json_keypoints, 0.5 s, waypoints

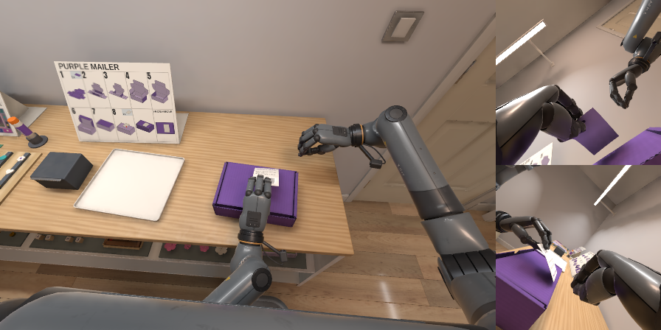R 554 -135 974, 4 57 -82, 6 82 57, 0, tips 16 47 121, 24 52 124, 6 50 124, -13 51 121. L 437 -16 969, 96 -6 -27, -27 2 -96, 0, tips 17 -41 123, 24 -53 124, 6 -52 124, -13 -49 120. Base. Camera 123 5 1478, 59 5 -81, 8 -100 0
{"right": {"points": [548.9, -203.4, 1071.8, 553.1, -142.9, 967.8, 554.2, -126.6, 979.3], "thumb": [15.7, 46.8, 121.3], "index": [24.0, 52.5, 124.3], "middle": [5.6, 50.0, 124.0], "ring": [-12.9, 51.3, 120.9]}, "left": {"points": [322.0, -8.2, 1002.0, 434.5, -15.7, 959.7, 439.9, -16.2, 978.9], "thumb": [17.1, -41.1, 123.0], "index": [24.0, -53.3, 124.2], "middle": [5.6, -52.0, 124.4], "ring": [-12.7, -48.6, 120.3]}, "base": [0.0, 0.0, 0.000]}

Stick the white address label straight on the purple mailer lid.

{"right": {"points": [548.7, -202.6, 1071.7, 552.9, -142.1, 967.6, 554.0, -125.7, 979.1], "thumb": [22.8, 78.0, 101.9], "index": [22.0, 31.5, 113.3], "middle": [5.6, 40.1, 118.3], "ring": [-13.4, 51.2, 120.9]}, "left": {"points": [318.9, -2.2, 991.7, 431.2, -12.8, 949.4, 436.5, -14.5, 968.6], "thumb": [18.9, -54.5, 118.0], "index": [23.1, -47.0, 121.7], "middle": [5.6, -45.5, 120.9], "ring": [-12.8, -48.6, 120.3]}, "base": [0.0, 0.1, -0.001]}
